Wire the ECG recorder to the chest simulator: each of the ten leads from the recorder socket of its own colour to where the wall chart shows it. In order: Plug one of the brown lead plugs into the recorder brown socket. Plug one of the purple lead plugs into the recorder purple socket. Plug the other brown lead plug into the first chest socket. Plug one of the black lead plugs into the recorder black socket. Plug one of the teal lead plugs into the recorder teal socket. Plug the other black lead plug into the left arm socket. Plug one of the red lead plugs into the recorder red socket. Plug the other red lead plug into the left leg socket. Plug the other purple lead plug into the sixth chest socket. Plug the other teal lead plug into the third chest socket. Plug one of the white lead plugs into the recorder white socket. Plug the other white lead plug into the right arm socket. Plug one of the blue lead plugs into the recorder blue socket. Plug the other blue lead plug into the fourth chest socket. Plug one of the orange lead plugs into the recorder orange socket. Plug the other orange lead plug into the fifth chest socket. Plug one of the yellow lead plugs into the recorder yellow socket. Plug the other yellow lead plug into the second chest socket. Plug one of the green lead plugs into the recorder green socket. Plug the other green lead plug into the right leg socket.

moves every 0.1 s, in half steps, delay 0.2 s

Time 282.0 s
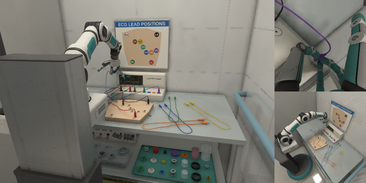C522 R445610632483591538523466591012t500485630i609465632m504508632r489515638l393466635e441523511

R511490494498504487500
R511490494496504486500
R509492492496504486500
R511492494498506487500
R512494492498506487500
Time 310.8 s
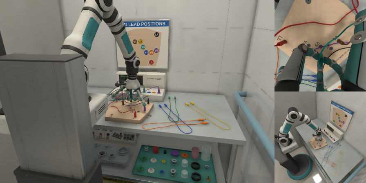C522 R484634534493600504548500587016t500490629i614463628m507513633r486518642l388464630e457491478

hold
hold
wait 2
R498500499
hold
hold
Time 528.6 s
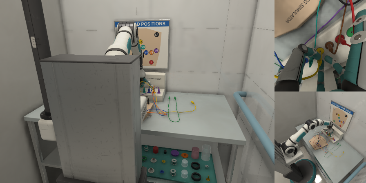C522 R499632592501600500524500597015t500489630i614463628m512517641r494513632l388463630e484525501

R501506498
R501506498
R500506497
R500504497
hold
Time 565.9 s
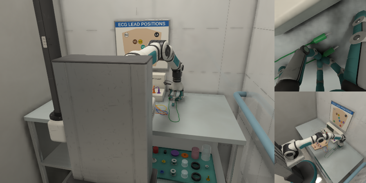C522 R566653577500600500600500494002t500493634i613464629m507509634r494506635l387463629e523547496

R497490497t500508493i494502505m494492494r506494493l504501503
R503484487t500510492m493491493r507493492l507503506
R513484469t500509493i494502505m495493494r506494493
R521492457t500506495i494502505m497495496r505496495l506502505
R522498453t500505496i494502505m497496497r504496496l506502505
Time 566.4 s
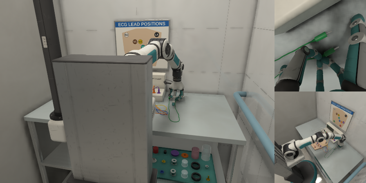C522 R567651575500600500600500494000t500493634i607465634m505507633r494506634l393465634e523543494

R519500453i494502504l506502504
R517498456i494502504l506502504
R515496468i494502504l505502503
R507498482i493502504l506502503
R501498496l505502503
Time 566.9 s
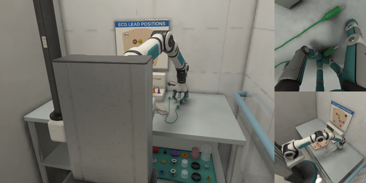C522 R573651564500600500600500494000t500493634i599468640m505507633r494506634l401468640e526534490

Rl505501503
Ri496501502r505496496l504501502
Rt500503496i499501501m498497497r504498496l502500501
Rt500494498i505499497m503504498r498505498l496498497
Rt500483501i516495489m510514502r493512501l490497494
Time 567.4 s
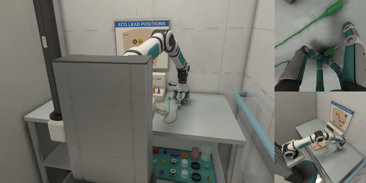C522 R573651563500600500600500494000t500493634i594470643m505507633r494506634l407470643e526534490

Rt500482500m512517502r491514500l483494488
Rt500485501i513495490m508512500r491513500l485495489
Rt500493499i507497494m504506499l490497491
hold
Rr499502500
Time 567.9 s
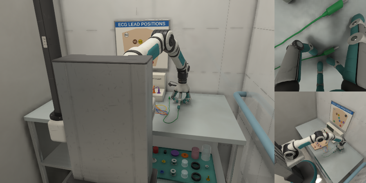C522 R573651563500600500600500494037t500473633i611464631m516522633r485520633l389464631e526534490

hold
Rl499500500
R500484500l500500501
R502460504l500500501
R501446517
R501454535
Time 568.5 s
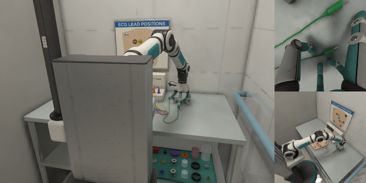C522 R573649564500600500600500494039t500472633i613463629m516523633r484522633l387463629e526532489

R500472540
R499488523
hold
hold
hold
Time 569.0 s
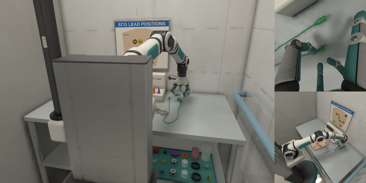C522 R573641571500600500600500494039t500472633i613463629m516523633r484522633l388464630e525536491

R501524496500506500500t500503500m498497500r502498500
R504546493500512500500t500505500m497495500r503496500
R504552493500512500500t500505500
R502540494503508500500t500504500m497495500r503496500
R501530496503504500500t500500499m499498499r501499499
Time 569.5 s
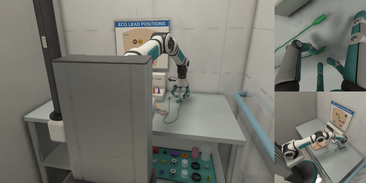C522 R574647570500600499599500489033t500476633i613463629m514520633r485520633l388464630e526540492

R498522496500502500500t500505497i498501502m496495497r503495497l501500501
R498512499t500502500i500500499m499499499r501498500l499500499
Rt500503499i500501500m498497499r502498499l500500499
Rt500505497i497501503m496495497r503496497l502501502
Rt500503498i494502505m498497498r502497498l506502505
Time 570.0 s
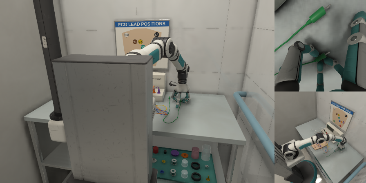C522 R574654570500600500599500486022t500481631i611464631m511515631r488515631l389464631e527543493

Rt500503499i494502505m498497499r502497499l507502505
R500500497t500505498i494502505m497496498r503495498l507502506
Rt500507496i494502505m495494496r505494496
Ri494502505l506502505
Rt500507496i494502505m496494496r504494496l507502505
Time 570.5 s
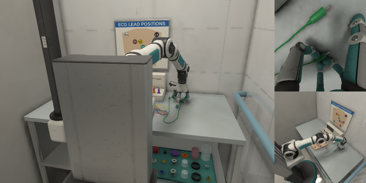C522 R574654570500600500599500486012t500486629i609465633m508511629r492511629l392465633e527544493

Ri494502505l508503506
Rl506502505
R500504497t500507496i494502505m497493495r505493495l506502505
Ri494502505
Ri493502505m496492495l508503506
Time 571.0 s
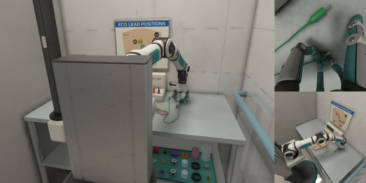C522 R574653570499600500599501486010t500487629i607465634m506510630r492511630l393465634e527544492

Ri493502506r505492494
R498502496
R500488497
R500468497
R500434497t500508495l506502504
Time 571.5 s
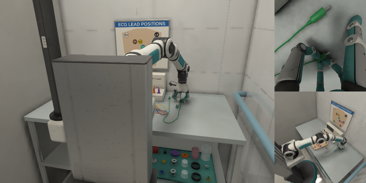C522 R574653570499600500599501486009t500486630i605466636m506510631r492511631l395466636e527543492

R500402500l505501503
R500378500t500507496m497493495r505493494
R498370499498494499500t500506496m498494495r504494494l504501502
R488374495492474493500t500505497m498494496r504494495l503501502
R477390493488452487500t500506496m497493495r504493494l503501502
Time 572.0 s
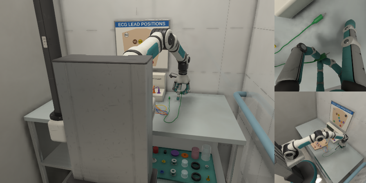C522 R574630570500600500599500486009t500487630i599468641m506510631r492511631l403468642e524527488

R467428495486432480500t500508495m497492494r505492493l503501501
R462468504484420476500l501500500
R466490524487418473500t500509494m496491493r505491492l501500500
R475494547491418471500l503501501
R484494574498420472500
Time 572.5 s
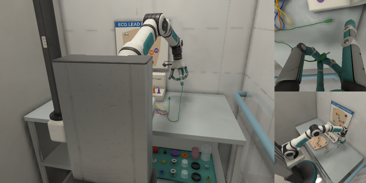C522 R568611570519598495590485541009t500487630i599468641m506510631r492511631l407470644e513515487

R490494592502422473500
R489494599505428475500
R484496595507438480500
R480500572506460487500
R478504550504482493500
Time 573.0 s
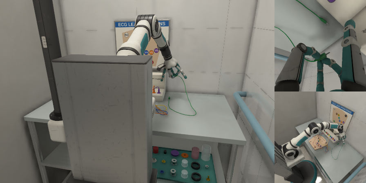C522 R564610593539591516536469588009t500487630i599468641m506510631r492511631l410471645e507520493

R486504525t500507496m497492495r505492494
Rt500505497m498493496r504494495l501500501
R500496497502500501500
hold
R501498498r503493494
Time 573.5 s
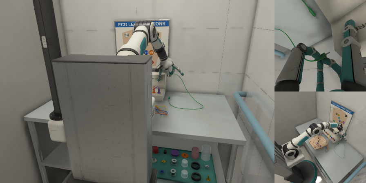C522 R560611603541588522523466591009t500486631i599468641m507509631r492510631l411471645e505524495

hold
hold
hold
hold
hold
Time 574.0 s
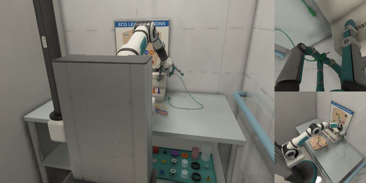C522 R560611603541588523523466591009t500486631i599468641m507509631r492510631l411471646e505524496

R501498496
hold
hold
hold
Ri504499497m503504500l494498496
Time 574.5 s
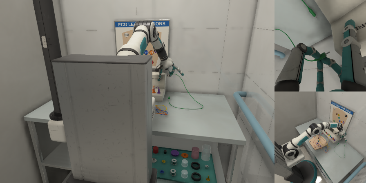C522 R560611603541588523523466591009t500486631i599468641m507509631r492510631l411471646e506524495

Rl492498495
Rm505507506l491497495
Ri504499497m505506505l490497494
Rm502502503l491497494
Rm500500502l493498495
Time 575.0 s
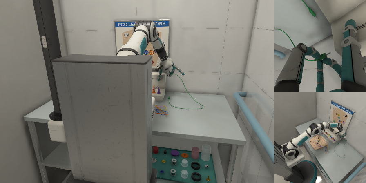C522 R560611603541588523523466591013t500487631i599468640m510514634r492510631l403468641e506524495

Rl494498495
Rm499499502l494498495
hold
hold
R491500498
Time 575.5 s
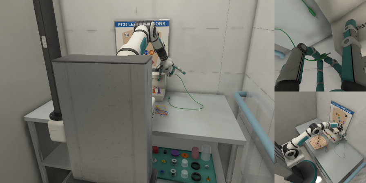C522 R560611603541588523523466591014t500487631i600468640m511515637r492510631l393465634e506524495

R482502500
R480498499502498504500
R485494495503496508500
R491490495504496511500
R491490498502496513500
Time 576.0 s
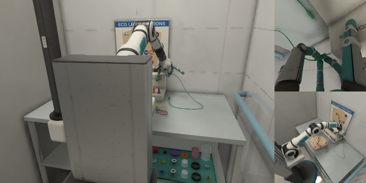C522 R557611603539589524523466591014t500487631i600468640m511515638r491510631l391465632e505522495

R491488498502496513500
R493488496502496513500
R491490495504496514500
R493490496504494514500
R491490498505494512500i504499497m502501503l497499497
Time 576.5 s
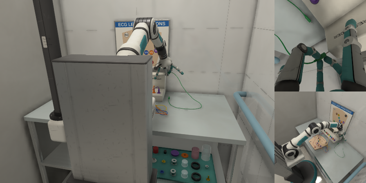C522 R554609603528592527523466591013t500487631i600468640m510515638r492510631l391465632e506520493

R490490499504496511500m503500503
R490490499502496513500m502501503
R490492499504494514500i504498497m501502502
R489494501504494514500
R487494500502496513500
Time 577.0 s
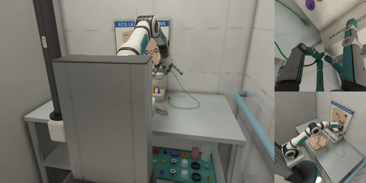C522 R552607603516594531523466591015t500487631i601467639m513516641r491510631l389464629e508518491

R483496501
R483496501502498504500
R488494495
R493488484
R487482457
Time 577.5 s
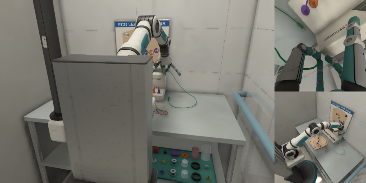C522 R548606604508594533523466591016t500487631i605466636m513518642r491510631l389464629e508517491

R475480431497500500500
R458486408492500501500
R438498397487500500500
R426506396484500500500
R415508403483500501500
